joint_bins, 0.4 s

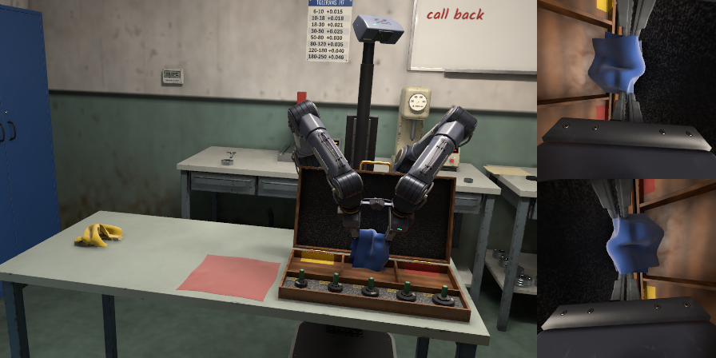R joints -13 59 9 75 -6 78 -60, 436 -1 123, -52 16 -84, 85 0 -52, 2. L joints 4 53 18 82 -17 80 -63, 433 108 124, -52 -16 -84, -85 0 53, 5. Torso joints 597. Base. Camera 1840 -32 636, -95 -18 -24, -19 98 3

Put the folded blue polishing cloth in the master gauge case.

129 140 126 108 124 131 123 13 127 140 126 108 124 130 123 16 128 128 128 128
